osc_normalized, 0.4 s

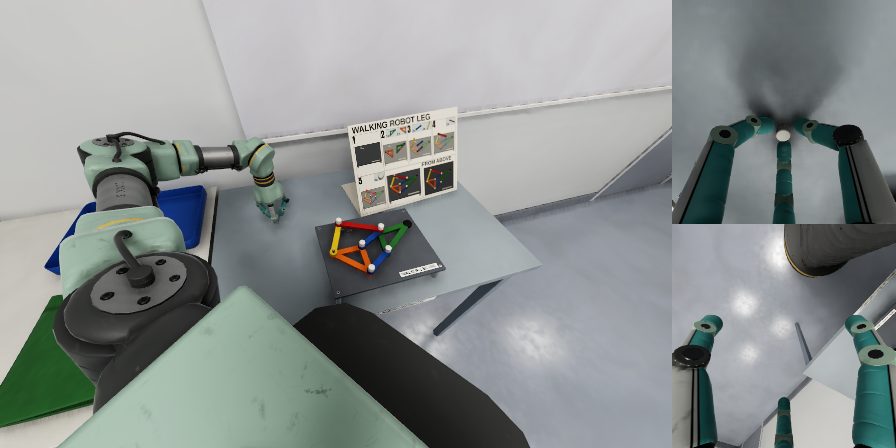R 384 -303 349, 0 0 -100, 56 83 0, 142, tips 0 -82 147, 71 41 147, -71 41 147. L 389 547 15, 0 0 -100, 99 -15 0, 26, tips 0 21 146, 18 -11 146, -18 -10 147. Base. Head 37 48. Camera 87 48 584, 53 40 -75, 61 -79 0

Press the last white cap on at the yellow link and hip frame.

[0.000, 0.000, 0.000, 0.000, 0.000, 0.000, -1.00, 0.000, 0.000, 0.000, 0.000, 0.000, 0.000, 0.000, 0.000, 0.000, 0.000, 0.000, 0.000, 0.000, 0.000, 0.000, 0.82, 0.000, -0.028, 0.000, -0.027, 0.015, 0.000, 0.021, 0.015, 0.000, 0.000, 0.000, 0.000, 0.000, 0.000]
